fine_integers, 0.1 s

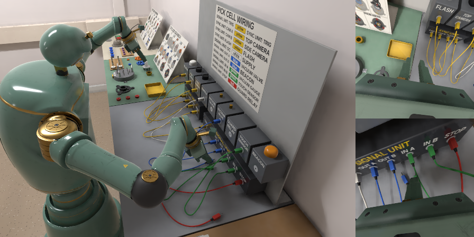R 588 -236 59, 53 -6 -84, -11 -99 0, 0. L 455 382 256, 50 0 -87, 0 -100 0, 22. Camera 281 -844 742, 23 78 -58, 96 -29 0
58827,-23574,5884,29843,-1691,8667,0,45482,38238,25602,-30351,29,-8092,2171

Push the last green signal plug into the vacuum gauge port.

58256,-22912,5546,29681,-2702,8171,0,45488,38225,25609,-30351,35,-8095,2171
